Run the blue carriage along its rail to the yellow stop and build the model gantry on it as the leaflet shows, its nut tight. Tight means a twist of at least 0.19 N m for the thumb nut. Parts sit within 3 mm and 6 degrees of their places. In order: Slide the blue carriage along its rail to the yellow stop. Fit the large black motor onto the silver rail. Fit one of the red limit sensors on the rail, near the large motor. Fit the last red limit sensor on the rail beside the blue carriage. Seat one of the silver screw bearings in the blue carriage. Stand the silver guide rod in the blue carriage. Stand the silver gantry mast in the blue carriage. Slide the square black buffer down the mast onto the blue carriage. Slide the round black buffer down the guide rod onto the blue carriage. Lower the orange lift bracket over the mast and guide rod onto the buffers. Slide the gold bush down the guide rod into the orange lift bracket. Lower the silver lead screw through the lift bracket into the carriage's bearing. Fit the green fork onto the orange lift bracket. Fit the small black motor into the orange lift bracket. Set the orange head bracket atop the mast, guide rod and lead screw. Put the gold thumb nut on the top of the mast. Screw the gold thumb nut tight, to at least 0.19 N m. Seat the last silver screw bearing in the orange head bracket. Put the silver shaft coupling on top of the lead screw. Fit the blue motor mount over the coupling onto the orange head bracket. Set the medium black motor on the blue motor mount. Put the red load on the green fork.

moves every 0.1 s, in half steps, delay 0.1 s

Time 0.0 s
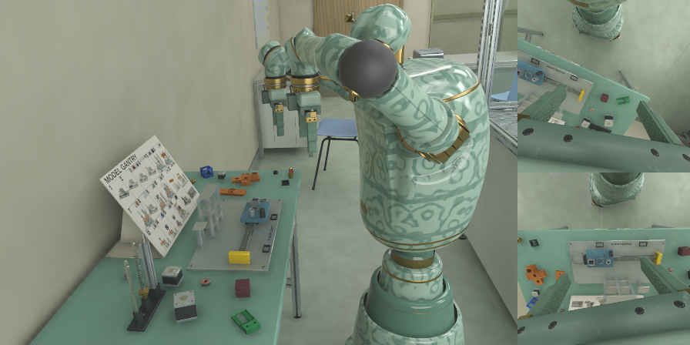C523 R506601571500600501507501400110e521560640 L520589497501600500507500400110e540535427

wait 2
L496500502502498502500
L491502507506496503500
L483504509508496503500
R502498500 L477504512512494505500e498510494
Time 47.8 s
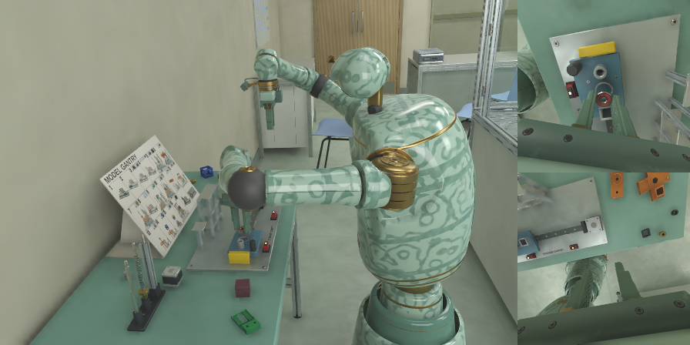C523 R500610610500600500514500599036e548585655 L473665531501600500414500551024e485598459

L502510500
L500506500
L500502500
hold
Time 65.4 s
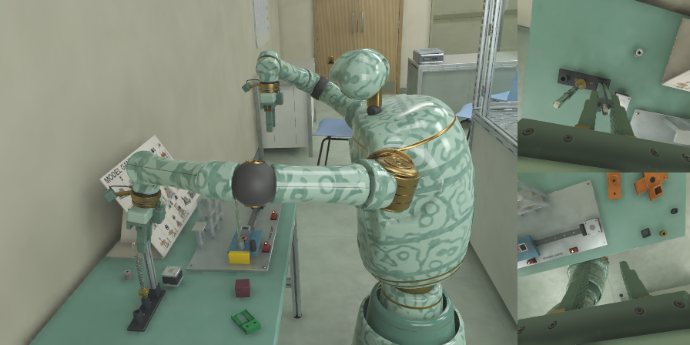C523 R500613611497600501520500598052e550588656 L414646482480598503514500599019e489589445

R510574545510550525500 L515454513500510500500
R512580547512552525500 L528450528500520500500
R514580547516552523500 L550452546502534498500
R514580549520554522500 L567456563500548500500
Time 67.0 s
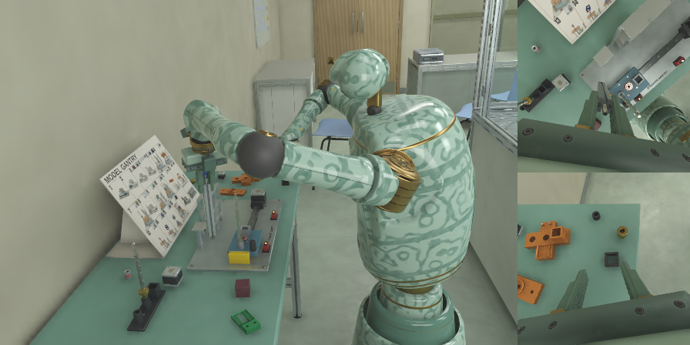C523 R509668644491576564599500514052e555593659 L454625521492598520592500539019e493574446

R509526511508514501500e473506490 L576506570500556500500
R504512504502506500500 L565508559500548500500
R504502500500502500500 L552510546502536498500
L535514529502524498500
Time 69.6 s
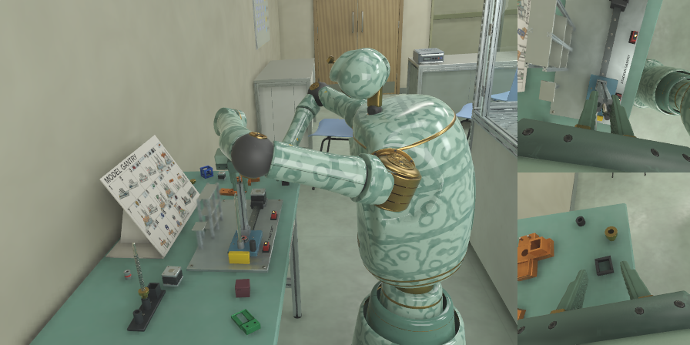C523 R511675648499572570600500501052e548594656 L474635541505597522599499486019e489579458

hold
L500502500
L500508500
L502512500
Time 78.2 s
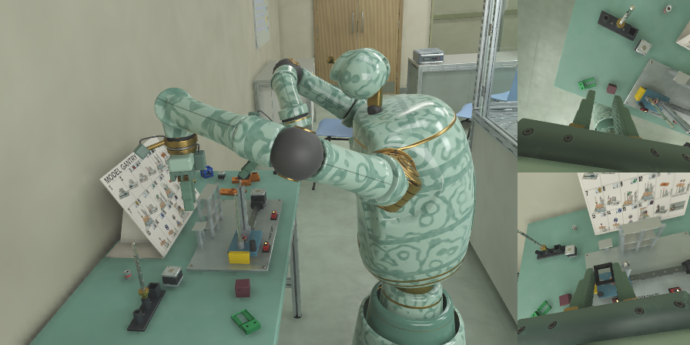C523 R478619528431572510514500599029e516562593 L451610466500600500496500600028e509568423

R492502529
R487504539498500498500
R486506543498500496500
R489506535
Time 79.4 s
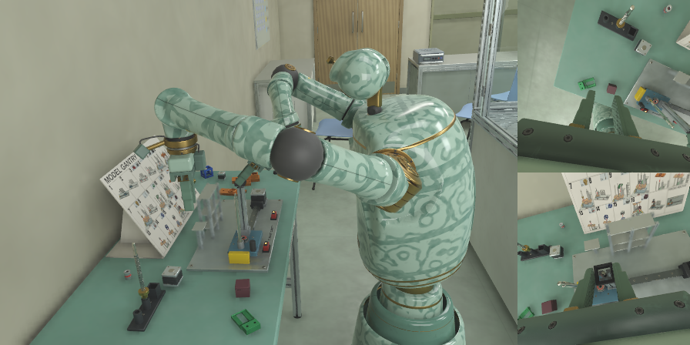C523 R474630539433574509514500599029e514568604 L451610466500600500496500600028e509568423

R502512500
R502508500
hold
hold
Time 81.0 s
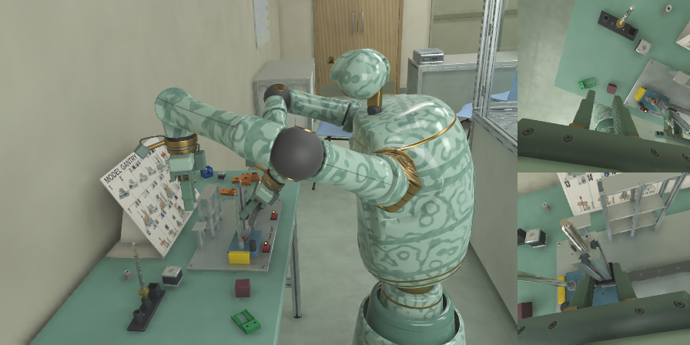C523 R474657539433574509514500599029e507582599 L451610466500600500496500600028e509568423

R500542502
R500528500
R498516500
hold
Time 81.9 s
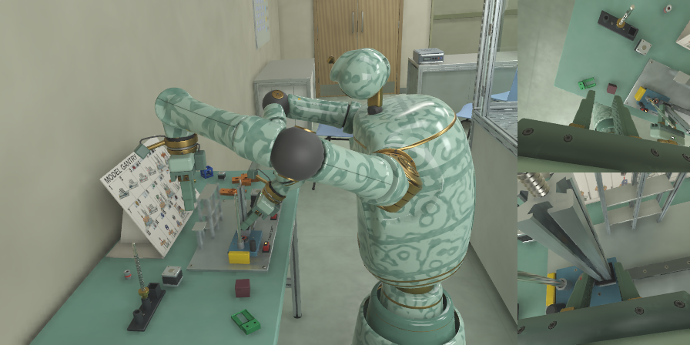C523 R474666539433574509514500599039e505586596 L451610466500600500496500600028e509568423

R500498500
R504494500
R510488499
R520476498
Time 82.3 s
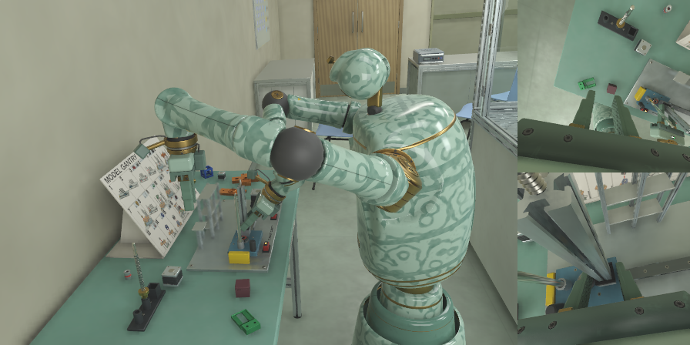C523 R474665539433574509514501599038e505586596 L451610466500600500496500600028e509568423

R532462495
R538444497500502500504
R536426501500504500500
R531408509500508498500
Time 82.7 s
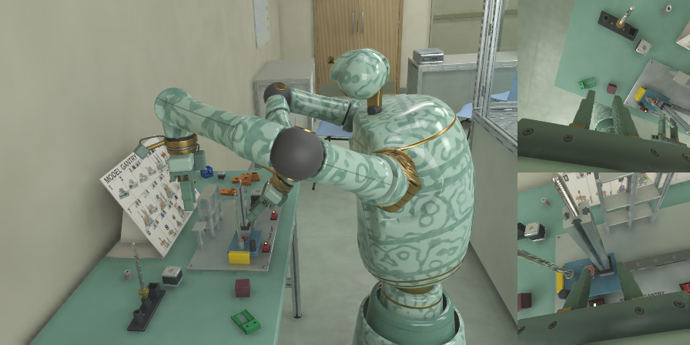C523 R481655539433574509515501599042e507580596 L451610466500600500496500600028e509568423

R523392516500512498500
R518394529500514500500
R514410543502518500500
R509442565502524500500
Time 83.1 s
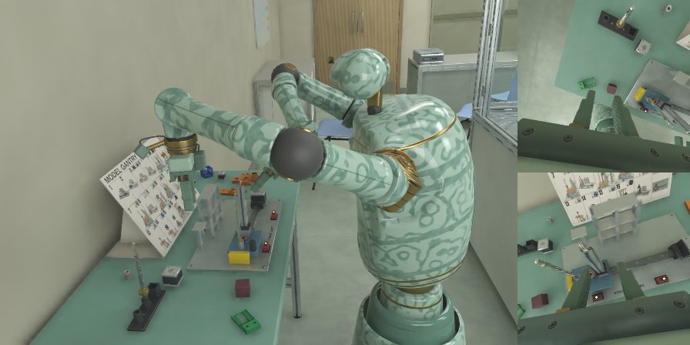C523 R485636542434574514522501598042e514566601 L451610466500600500496500600028e509568423

R509482590500532500500
R513514609500538500500
R514530619502542500500
R516536621502544502500e521510556
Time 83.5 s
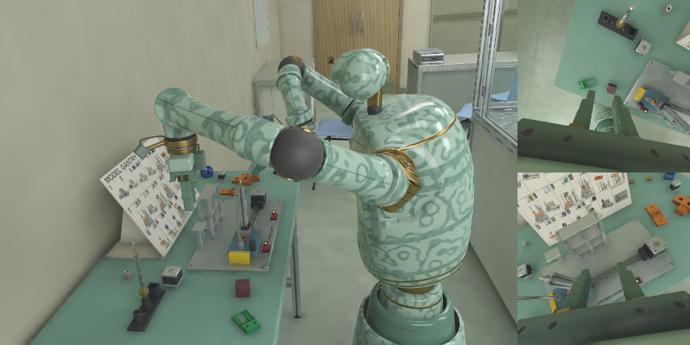C523 R488631564440574531546500589042e520562613 L451610466500600500496500600028e509568423

R518540619500544500500e525512556
R516540619500544500500e525522558
R516542621502544500500
R518542619502544500500
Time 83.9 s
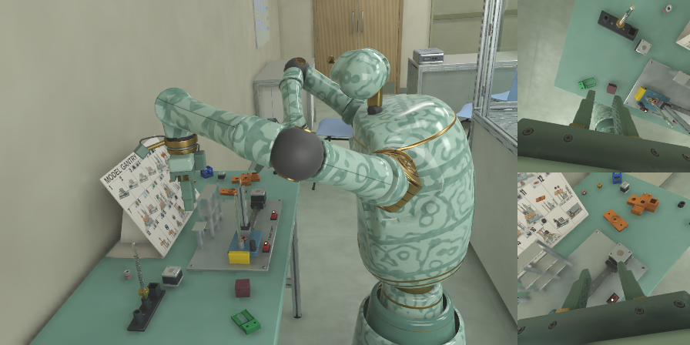C523 R491640590453573549572501569042e526566626 L451610466500600500496500600028e509568423

R520542617502542500500
R520542617502542500500
R520544617502544500500
R520544615502542500500
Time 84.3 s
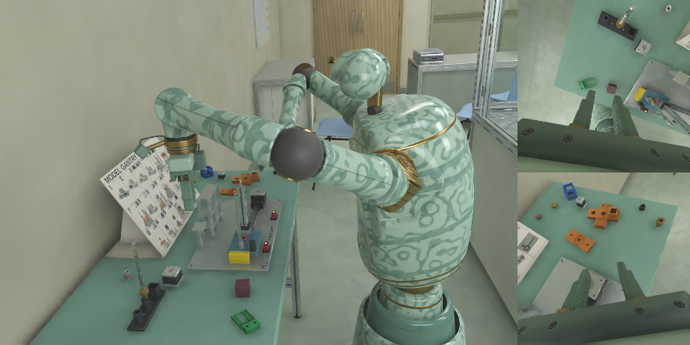C523 R494648612468573560588500547042e533573640 L451610466500600500496500600028e509568423

R520544617502542500500
R520544615502542502500
R522546615502542500500
R519544613502542500500e532530527
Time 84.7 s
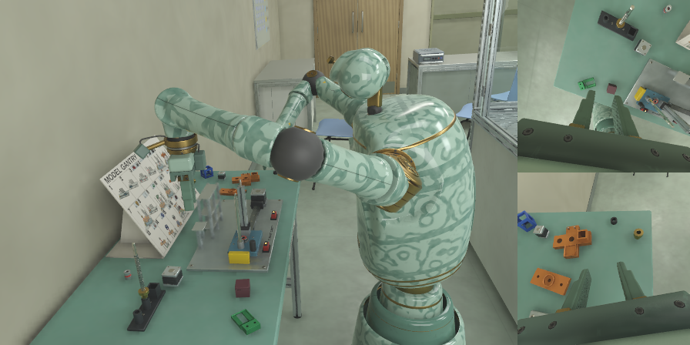C523 R498659640491573568599500513042e543582651 L451610466500600500496500600028e509568423

R517544611502542500500
R513544607502538500500
R508540600502532500500
R503534584502526502500
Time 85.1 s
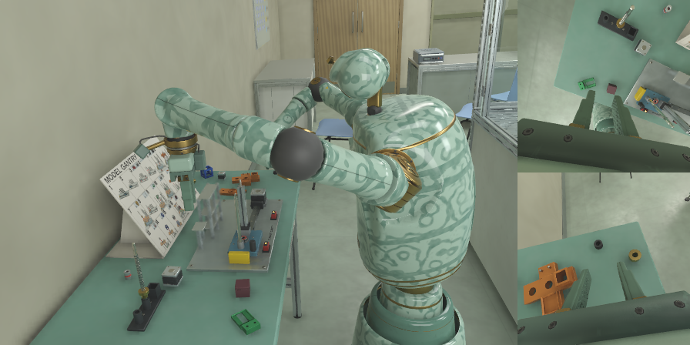C523 R501668664512572568599499483042e548589656 L451610466500600500496500600028e509568423

R499528564502520502500e498530504
R500520544502514500500e500528504
R500512528500508500500
R501506514
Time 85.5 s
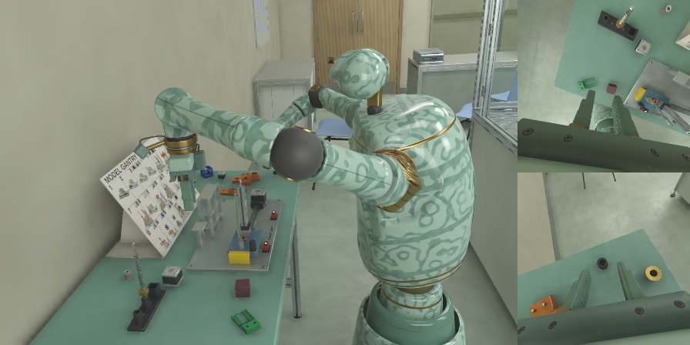C523 R500674676522572566595499469042e548596657 L451610466500600500496500600028e509568423

R500502506
hold
hold
hold
R502506506
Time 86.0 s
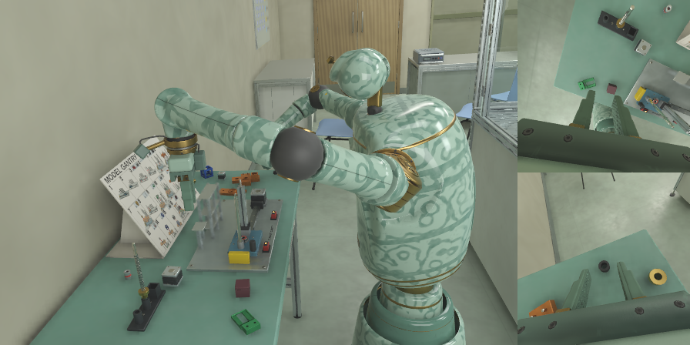C523 R500675678522572566595500469042e549597657 L451610466500600500496500600028e509568423

R503514512
R505520518
R508524521
R505518518
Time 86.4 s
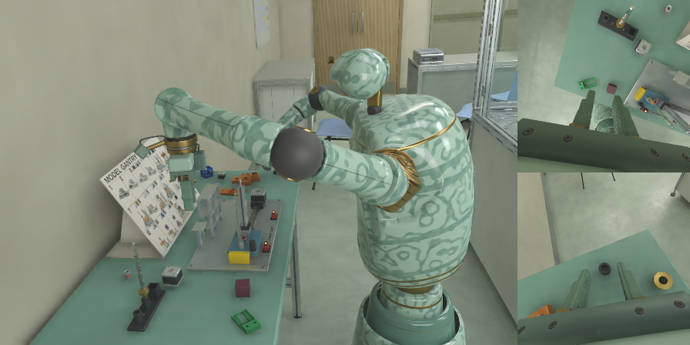C523 R501677679522572566595500469042e549598657 L451610466500600500496500600028e509568423

R503508508
R502502502
hold
hold
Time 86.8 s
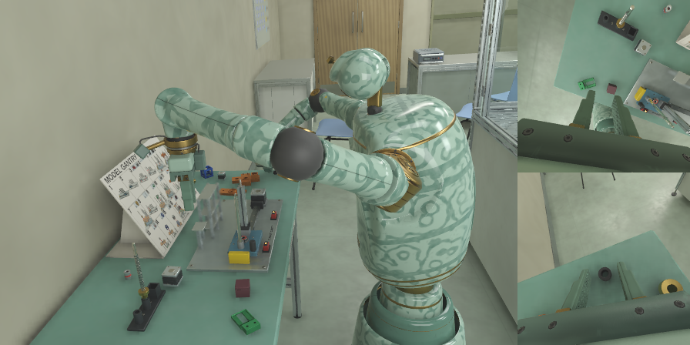C523 R502680682522572566595500469042e549600658 L451610466500600500496500600028e509568423

R500498500500500500474
hold
hold
hold
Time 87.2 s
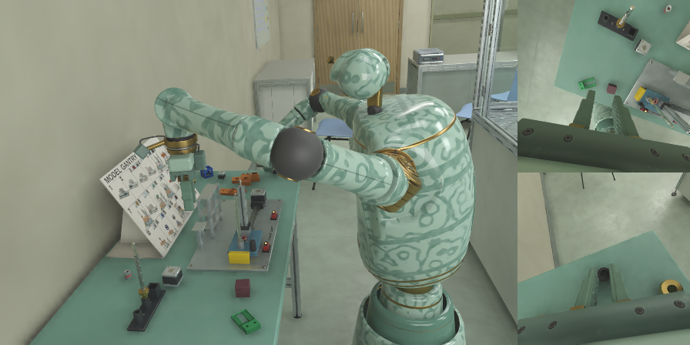C523 R502680682522572566595500469018e549600658 L451610466500600500496500600028e509568423

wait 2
R502492496
R499482490500498500500
R496466472500492500500
R490454451500486500500
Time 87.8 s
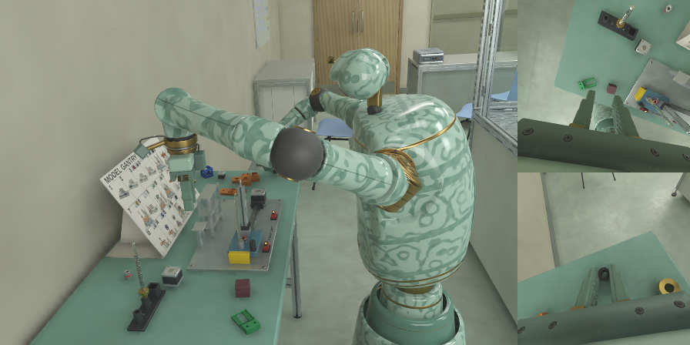C523 R501679681521572566595500470017e550599658 L451610466500600500496500600028e509568423

R486448425500478500500
R480446405500472500500
R479448397500470500500
R479450393500468500500e468458477
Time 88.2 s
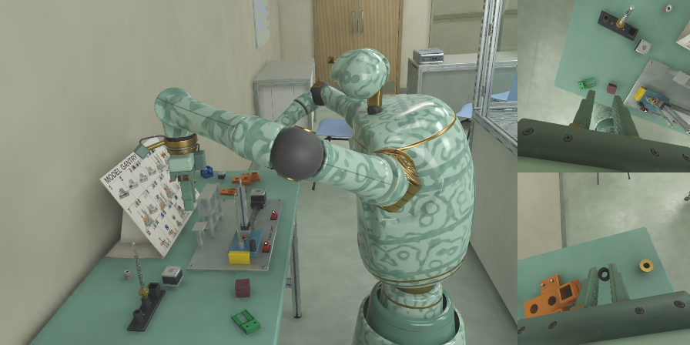C523 R498668666510572569599500486017e550592657 L451610466500600500496500600028e509568423

R477452396500468500500
R477452396500470500500
R479454391500470498500
R479454389500468498500
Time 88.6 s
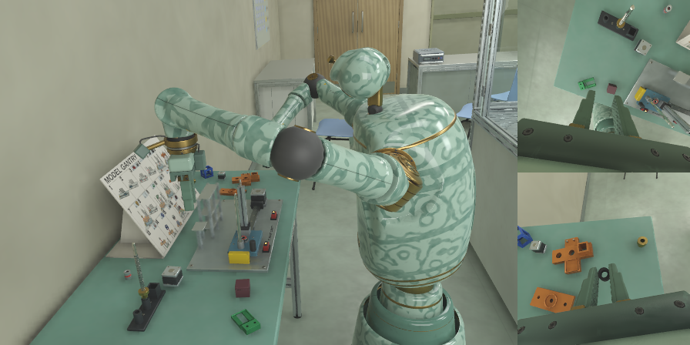C523 R493657643493572569600501510017e543584651 L451610466500600500496500600028e509567423

R479454389500468500500
R479454389500468500500
R477454390498468500500
R479454389498468498500
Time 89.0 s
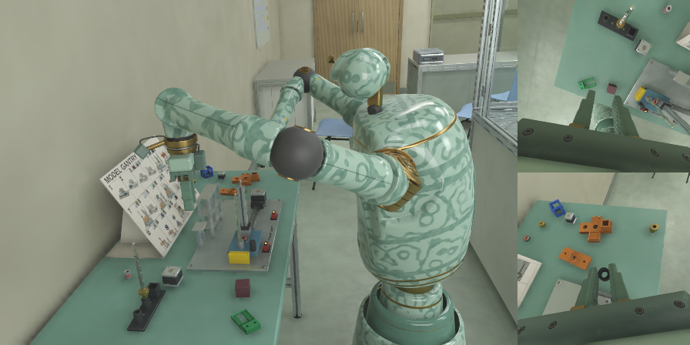C523 R490648622478571567595500531017e532576641 L451610466500600500496500600028e509567423

R479454389500468498500
R479456387500468500500
R478456385498466500500
R478454385498466500500
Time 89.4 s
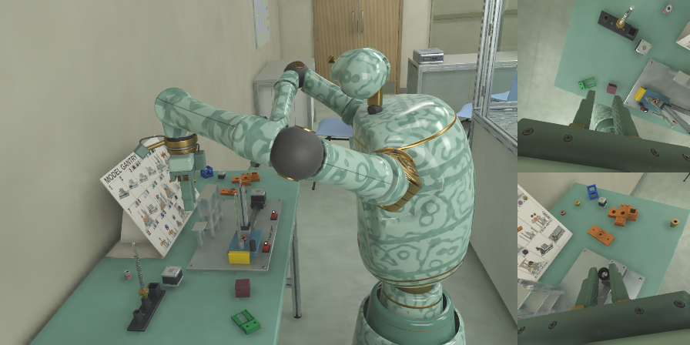C523 R485638598463571560585499553017e524569627 L451610466500600500496500600028e509567423

R479454387498468500500 L502498500
R480456385498468500500
R480458385498466500500
R480458385500466500500
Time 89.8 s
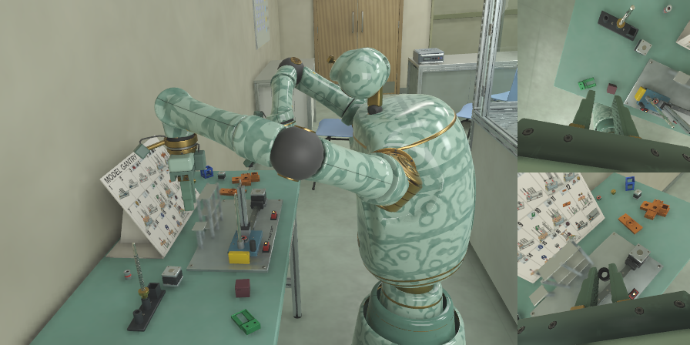C523 R480627570449572547567500574017e519563612 L451610466500600500496500600028e509567423

R480462383500466500500
R480468381498466500500
R480480381498466500500
R480492381498464500500
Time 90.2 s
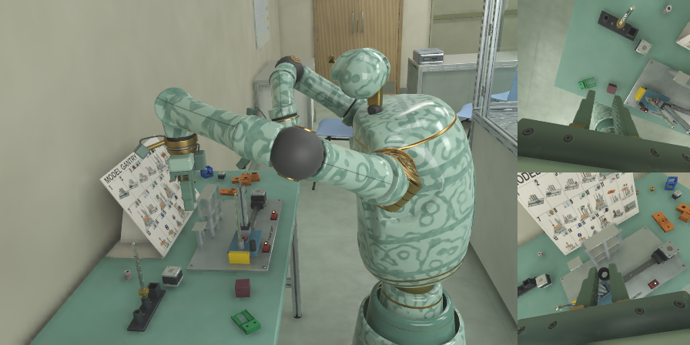C523 R475619544439572533546499589017e517560596 L451610466500600500496500600028e509567423

R480498385498466500500
R483502397498470500500
R489504417498476502500
R491506439498482502500
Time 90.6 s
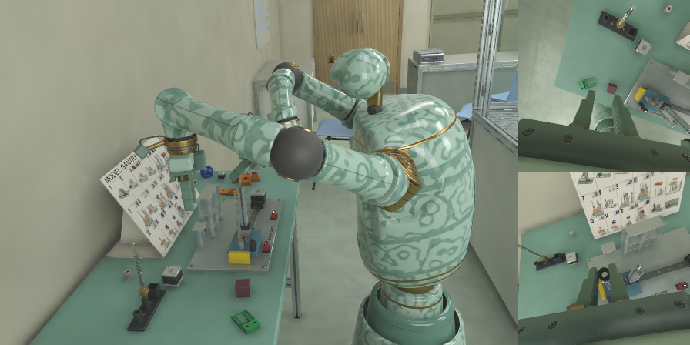C523 R472618520433572517524499597017e514563582 L451610466500600500496500600028e509567423

R495508462498488500500
R498510480498492500500
R499510490
R500508496
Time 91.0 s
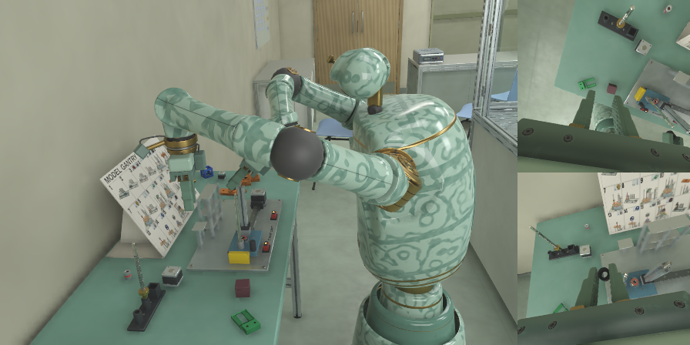C523 R470620511431572510514499599017e513566577 L451610466500600500496500600028e509567423

R500506500
R502504502
hold
hold
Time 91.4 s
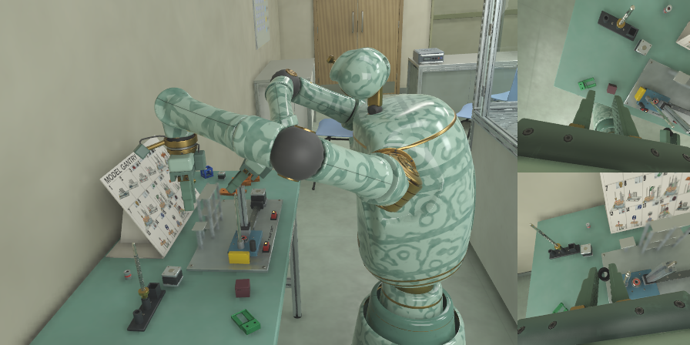C523 R470622510431572510514500599017e512567576 L451610466500600500496500600028e509567423

hold
R501502514
R504502528500500498500
R505502536
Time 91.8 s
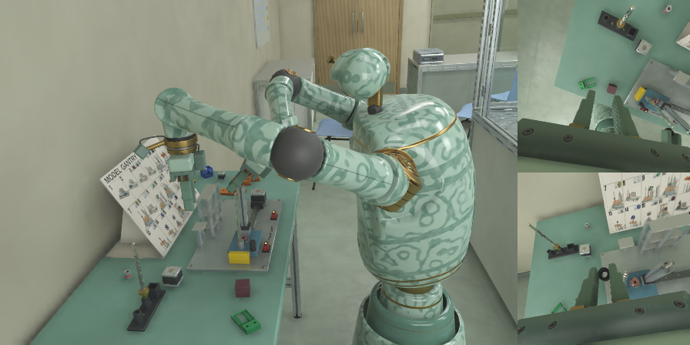C523 R470622512431572510514500599017e512567578 L451610465500600500496500600028e509567423

R505504538500500498500
R505508532
R504512520
R501516510
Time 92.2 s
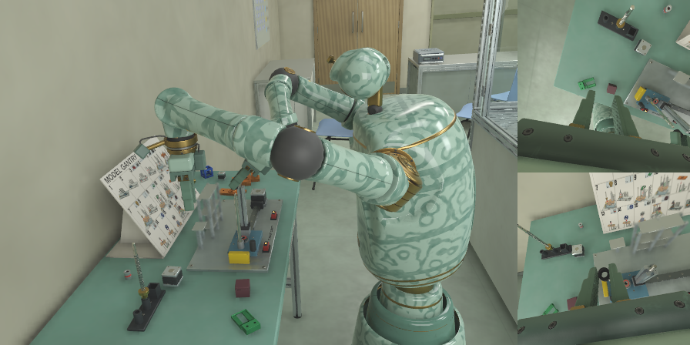C523 R471623519432573509513500599017e512567585 L451610466500600500496500600028e509567423

R500518504
R502520500
R502518500
R502518500
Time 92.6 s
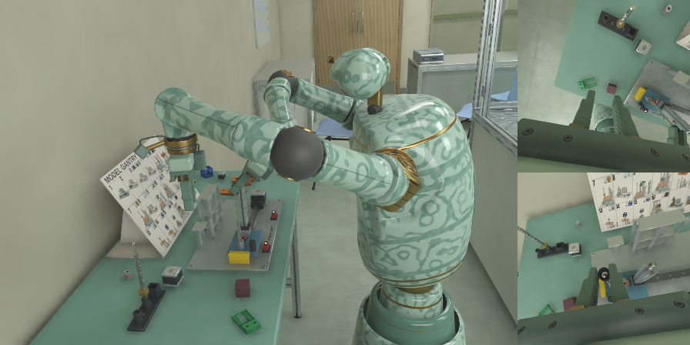C523 R471628520432573509514500599017e511569586 L451610466500600500496500600028e509567423

R502518500500500498500
R500516500
R500514500
hold
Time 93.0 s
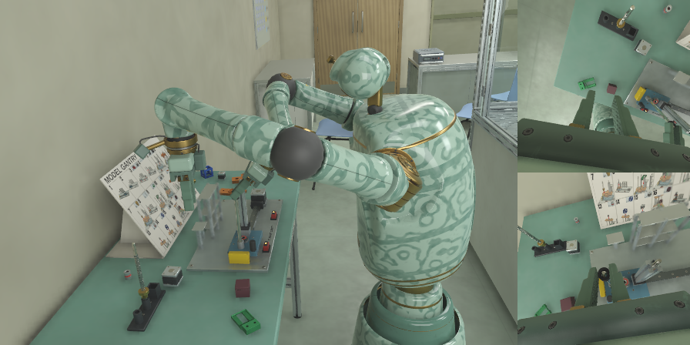C523 R471632520433574509514500599018e510571585 L451610466500600500496500600028e509567423

hold
hold
R500510500
R500524500
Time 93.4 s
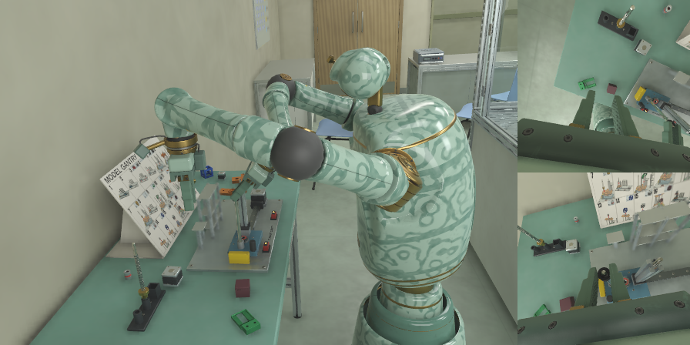C523 R471633520433574509514500599019e509572585 L451610466500600500496500600028e509567423

R502540500
R502550500
R500554500
R502554500
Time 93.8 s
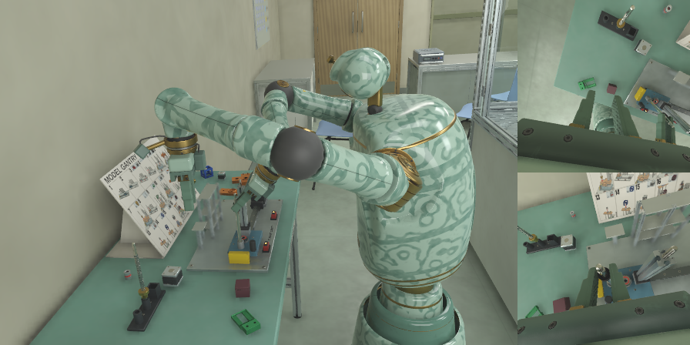C523 R471642520433574509514500599019e508577584 L451610466500600500496500600028e509567423

R502554500
R502554500
R500552500500500502500e495520484
R500552500e498510478
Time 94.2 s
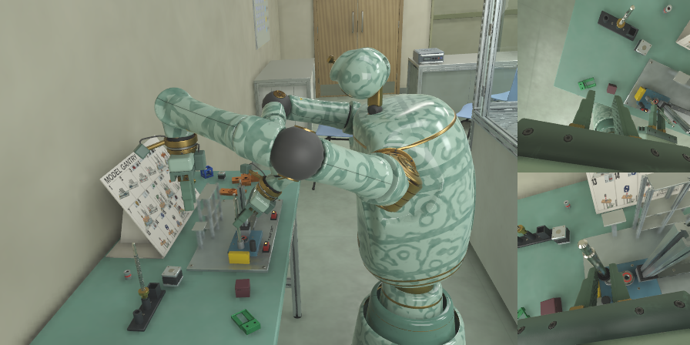C523 R471655520433574509514500599019e505584582 L451610466500600500496500600028e509567423

R500548500e498514480
R502540500e495524492
R502526502e496520496
R500516502
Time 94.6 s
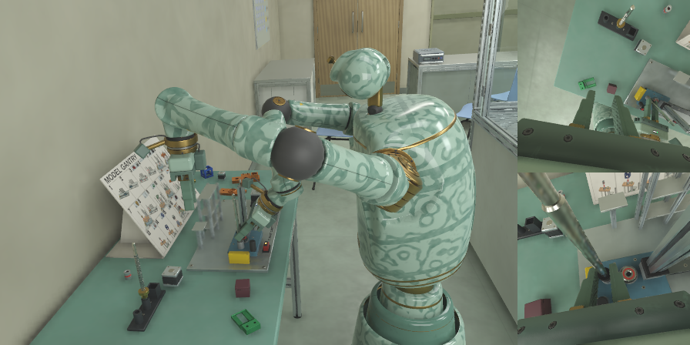C523 R471665520433573509514500599019e505588578 L451610466500600500496500600028e509568423

hold
hold
hold
R500502500500500498509
hold
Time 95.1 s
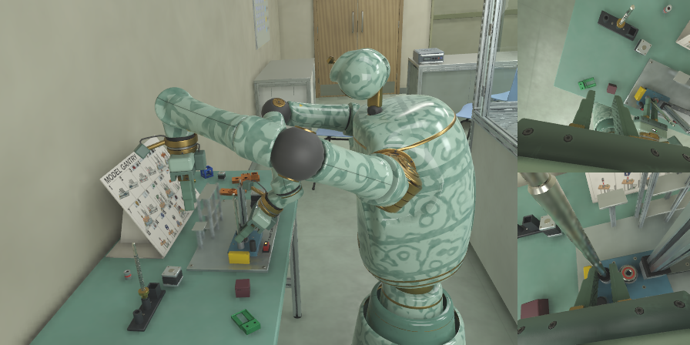C523 R471666520432573509514500599019e504589578 L451610466500600500496500600028e509568423

hold
hold
R504496500
R508492499
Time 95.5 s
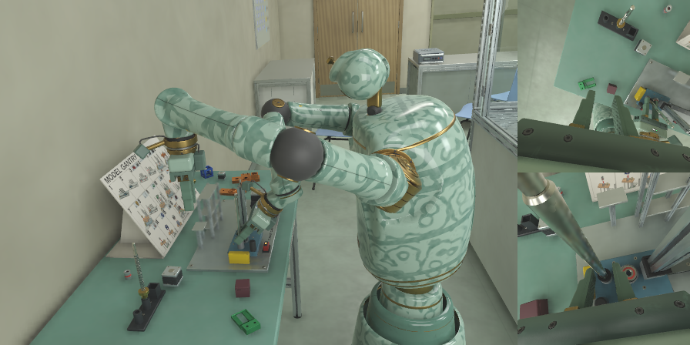C523 R471666520433574509514500599028e504589578 L451610466500600500496500600028e509568423

R514484499
R526470496
R536456497500502500532
R538436503
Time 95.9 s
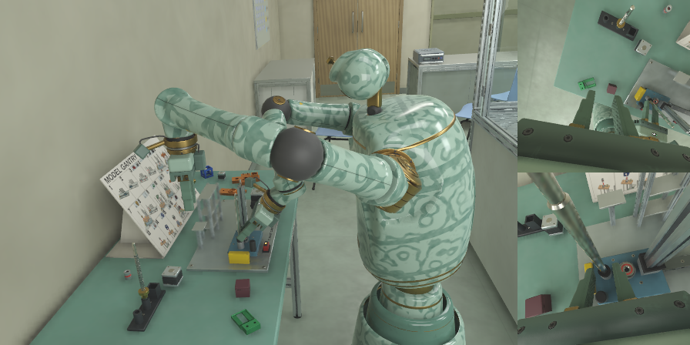C523 R474662520433574509514500599028e505586578 L451610466500600500496500600028e509568423

R533420513500504500500
R526404524500508498500
R521392530500510498500
R511392539500512498500
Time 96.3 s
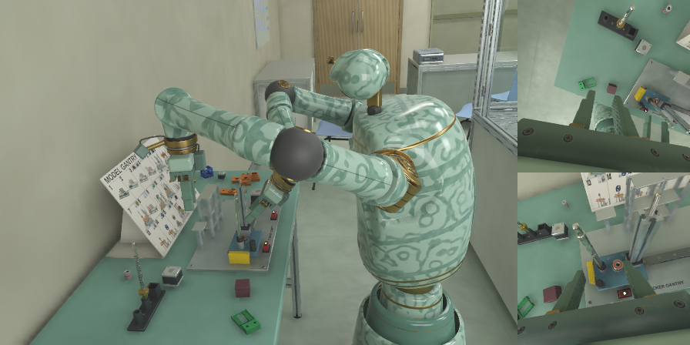C523 R481645523433574511517500599060e509574582 L451610466500600500496500600028e509568423

R504398550500514496500
R500420568500520496500
R495440591500526496500
R493468609500532494500
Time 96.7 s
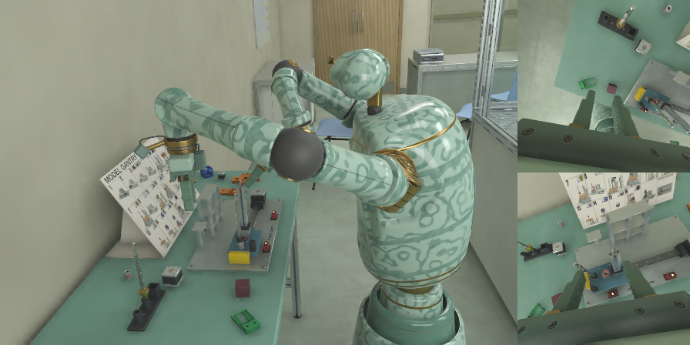C523 R482624534437575518528500596060e516561594 L451610466500600500496500600028e509568423

R493492615498534494500
R494518617498534494500
R494536617498536494500
R495546613498534494500
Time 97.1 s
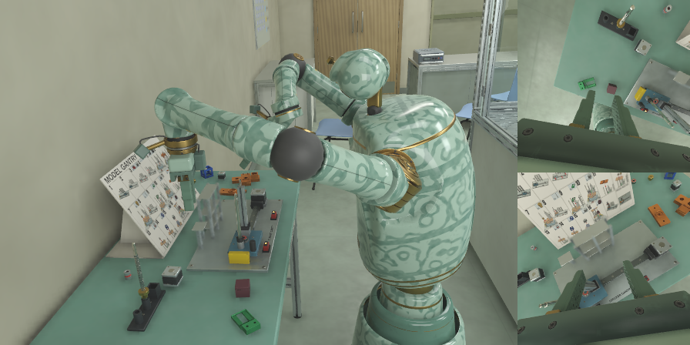C523 R481622558446578531550500587060e521561611 L451610466500600500496500600028e509568423

R495550611498534494500
R495552613498534494500
R497552613498534496500
R497554611496532496500
